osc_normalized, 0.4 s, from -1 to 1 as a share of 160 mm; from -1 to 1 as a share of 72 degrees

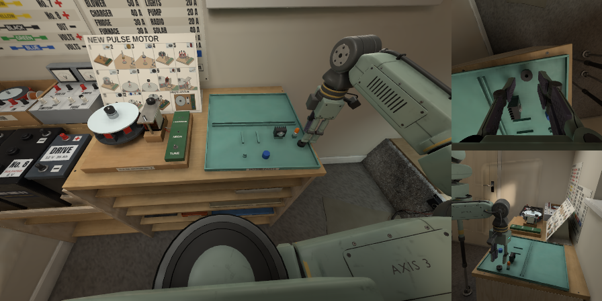R 604 -312 75, 0 1 -100, -98 20 0, 43. Base. Head -3 52. Camera 231 -4 466, 62 -4 -78, -6 -100 0

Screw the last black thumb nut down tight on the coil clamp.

[0.001, 0.017, -0.107, -0.004, 0.000, -0.023, 0.29, 0.000, 0.000, 0.000, 0.000, 0.000]
